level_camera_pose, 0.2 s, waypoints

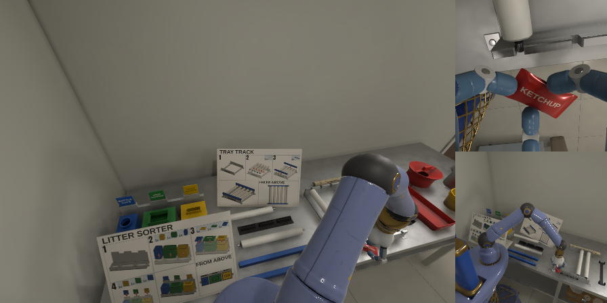R 531 742 349, 0 100 0, 91 0 -42, 32, tips 0 -23 132, 22 12 132, -22 12 132. Base. Camera 827, 0 61 79, 100 0 0
R633685337500600500591500458032t500500500i500500500m500500500 B500500500

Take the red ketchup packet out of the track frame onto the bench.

R627686334499600499576500435018t500502499i495498498m504498498
